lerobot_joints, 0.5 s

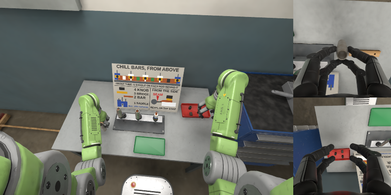R joints 12 -23 82 54 119 149 16, 464 -281 1041, 0 0 -100, -1 100 0, 39, tips 18 -27 146, 18 28 146, -18 28 147, -18 -27 146. L joints 18 -3 16 90 134 128 27, 434 313 871, 1 0 -100, -1 100 0, 23, tips 19 19 147, 18 -20 146, -18 -5 146, -18 6 146. Torso joints 830. Base. Head 5 55. Camera 105 6 1666, 57 5 -82, 9 -100 0
{"right_j1.pos": 12.3, "right_j2.pos": -23.3, "right_j3.pos": 82.4, "right_j4.pos": 54.1, "right_j5.pos": 118.7, "right_j6.pos": 149.4, "right_j7.pos": 16.1, "right_grip.pos": 31, "right_thumb_x.pos": 18.1, "right_thumb_y.pos": -27.2, "right_thumb_z.pos": 146.2, "right_index_x.pos": 18.4, "right_index_y.pos": 27.9, "right_index_z.pos": 146.4, "right_middle_x.pos": -18.4, "right_middle_y.pos": 27.9, "right_middle_z.pos": 146.6, "right_ring_x.pos": -18.4, "right_ring_y.pos": -27.5, "right_ring_z.pos": 146.4, "left_j1.pos": 18.0, "left_j2.pos": -3.4, "left_j3.pos": 16.4, "left_j4.pos": 89.6, "left_j5.pos": 134.5, "left_j6.pos": 127.6, "left_j7.pos": 26.8, "left_grip.pos": 18, "left_thumb_x.pos": 18.7, "left_thumb_y.pos": 19.1, "left_thumb_z.pos": 146.7, "left_index_x.pos": 18.4, "left_index_y.pos": -20.2, "left_index_z.pos": 146.4, "left_middle_x.pos": -18.4, "left_middle_y.pos": -4.8, "left_middle_z.pos": 145.7, "left_ring_x.pos": -18.4, "left_ring_y.pos": 5.6, "left_ring_z.pos": 145.6, "t1.pos": 829.6, "forward.pos": 0.0, "left.pos": 0.0, "turn_left.pos": 0.0, "pan.pos": 4.9, "tilt.pos": 54.9}

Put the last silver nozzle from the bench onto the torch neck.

{"right_j1.pos": 12.3, "right_j2.pos": -23.3, "right_j3.pos": 82.4, "right_j4.pos": 54.2, "right_j5.pos": 118.7, "right_j6.pos": 149.4, "right_j7.pos": 16.1, "right_grip.pos": 31, "right_thumb_x.pos": 18.1, "right_thumb_y.pos": -26.4, "right_thumb_z.pos": 146.1, "right_index_x.pos": 18.4, "right_index_y.pos": 27.6, "right_index_z.pos": 146.4, "right_middle_x.pos": -18.4, "right_middle_y.pos": 28.1, "right_middle_z.pos": 146.6, "right_ring_x.pos": -18.4, "right_ring_y.pos": -27.7, "right_ring_z.pos": 146.4, "left_j1.pos": 16.7, "left_j2.pos": -1.5, "left_j3.pos": 26.3, "left_j4.pos": 87.2, "left_j5.pos": 121.6, "left_j6.pos": 145.6, "left_j7.pos": 15.2, "left_grip.pos": 7, "left_thumb_x.pos": 18.7, "left_thumb_y.pos": 0.1, "left_thumb_z.pos": 138.7, "left_index_x.pos": 18.4, "left_index_y.pos": 6.8, "left_index_z.pos": 134.4, "left_middle_x.pos": -18.4, "left_middle_y.pos": 18.2, "left_middle_z.pos": 131.7, "left_ring_x.pos": -18.4, "left_ring_y.pos": -17.4, "left_ring_z.pos": 131.6, "t1.pos": 829.7, "forward.pos": 0.1, "left.pos": 0.0, "turn_left.pos": 0.0, "pan.pos": 5.0, "tilt.pos": 54.9}
